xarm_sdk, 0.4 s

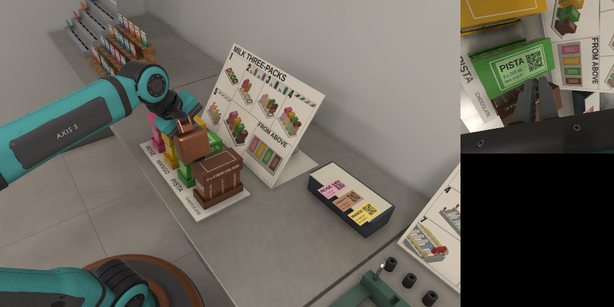R 388 76 176, 55 2 -84, 83 3 55, 7. Base. Camera 80 -555 694, 42 64 -64, 84 -54 0
arm.set_servo_cartesian([387.9, 75.7, 175.5, 146.6, -0.1, 92.1])
arm.set_gripper_position(51)
base.move(0.0, 0.0, 0.0)

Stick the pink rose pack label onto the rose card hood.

arm.set_servo_cartesian([400.3, 52.4, 178.6, 144.2, 0.0, 92.0])
arm.set_gripper_position(213)
base.move(0.1, -0.2, 0.0)
